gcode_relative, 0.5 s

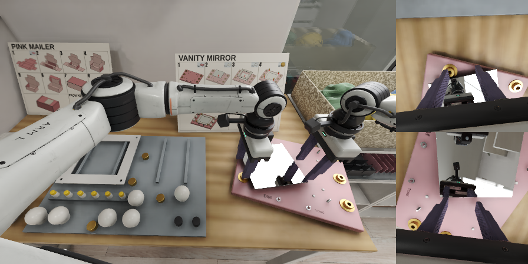R 513 -247 49, -1 1 -100, 97 24 0, 61. L 471 -52 50, 2 0 -100, 95 32 2, 59. Base. Camera 148 19 517, 67 16 -73, 23 -97 0

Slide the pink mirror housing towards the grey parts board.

T1 G91 G1 X0.0 Y0.0 Z0.0 A0.0 B0.0 C0.0 S60.5
T2 G91 G1 X-1.6 Y1.6 Z-0.2 A-0.1 B0.2 C3.7 S59.6
